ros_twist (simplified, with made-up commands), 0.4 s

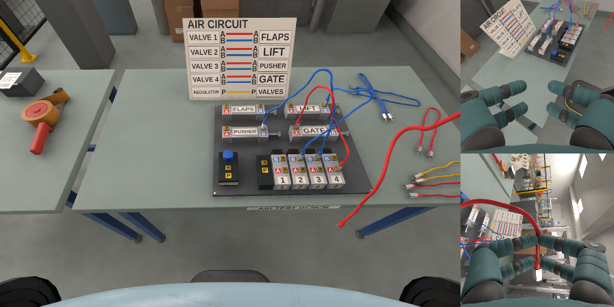R 353 -330 1381, 67 73 -14, 17 3 99, 0, tips 19 -7 108, 19 8 108, -19 11 107, -19 -11 108. L 382 381 1241, 45 -60 -66, -86 -50 -13, 26, tips 19 21 109, 19 -21 109, -19 -21 109, -19 21 109. Base. Head 0 57. Camera 121 1 1480, 54 0 -84, 0 -100 0

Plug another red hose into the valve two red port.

right_twist: {linear: {x: -0.032, y: 0.238, z: 0.001}, angular: {x: -0.15, y: 0.20, z: 0.59}}
right_gripper: {position: 0.000}
right_thumb: {thumb_x: 0.000, thumb_y: 0.000, thumb_z: 0.000}
right_index: {index_x: 0.000, index_y: 0.000, index_z: 0.000}
right_middle: {middle_x: 0.000, middle_y: 0.000, middle_z: 0.000}
right_ring: {ring_x: 0.000, ring_y: 0.000, ring_z: 0.000}
left_twist: {linear: {x: 0.000, y: 0.000, z: 0.000}, angular: {x: 0.00, y: 0.00, z: 0.00}}
left_gripper: {position: 0.026}
left_thumb: {thumb_x: 0.000, thumb_y: 0.000, thumb_z: 0.000}
left_index: {index_x: 0.000, index_y: 0.000, index_z: 0.000}
left_middle: {middle_x: 0.000, middle_y: 0.000, middle_z: 0.000}
left_ring: {ring_x: 0.000, ring_y: 0.000, ring_z: 0.000}
cmd_vel: {linear: {x: 0.000, y: 0.000}, angular: {z: 0.000}}
head: {pan: 0.00, tilt: 0.00}
